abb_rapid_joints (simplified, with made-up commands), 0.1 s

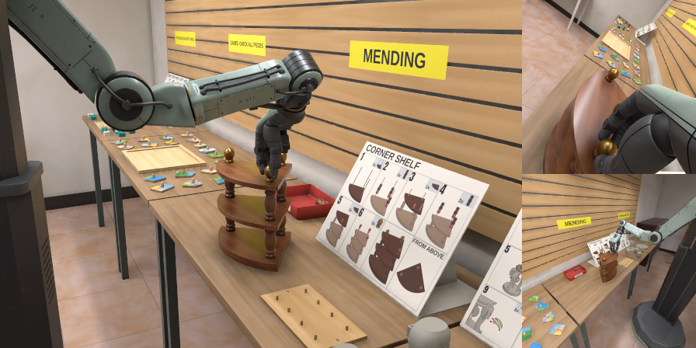R joints 85 32 71 38 -101 -83, 251 -551 249, 0 1 -100, 99 11 0, 19, tips 20 37 148, 31 75 150, 8 76 150, -13 51 68. Torso joints 808. Base. Camera -854 -305 576, 94 -19 -29, -20 -98 0
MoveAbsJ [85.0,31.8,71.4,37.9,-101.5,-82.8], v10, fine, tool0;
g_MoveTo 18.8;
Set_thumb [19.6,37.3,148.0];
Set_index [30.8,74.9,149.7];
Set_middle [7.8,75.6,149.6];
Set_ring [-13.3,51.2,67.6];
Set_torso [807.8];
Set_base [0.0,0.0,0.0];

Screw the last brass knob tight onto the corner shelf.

MoveAbsJ [85.2,28.3,77.3,37.0,-97.9,-74.7], v300, fine, tool0;
g_MoveTo 3.6;
Set_thumb [20.6,55.3,142.0];
Set_index [28.8,65.9,146.7];
Set_middle [7.6,66.8,146.4];
Set_ring [-13.3,51.0,67.4];
